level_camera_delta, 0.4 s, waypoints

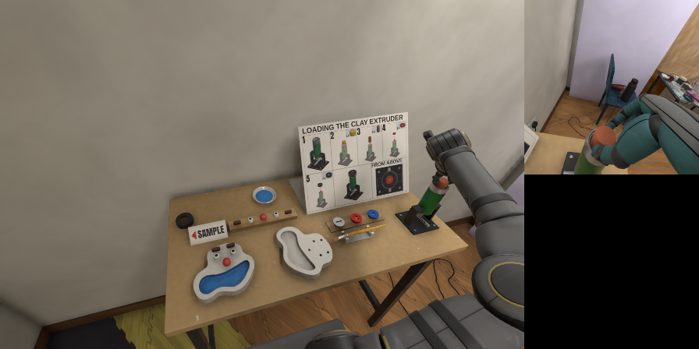R 522 452 505, 5 92 40, 99 0 -13, 15, tips 14 20 104, 13 57 105, 5 38 53. Base. Camera 637, 0 64 76, 100 0 0

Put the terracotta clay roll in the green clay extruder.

R499499500500499500501t500499500i500501500m500500500 B500500500
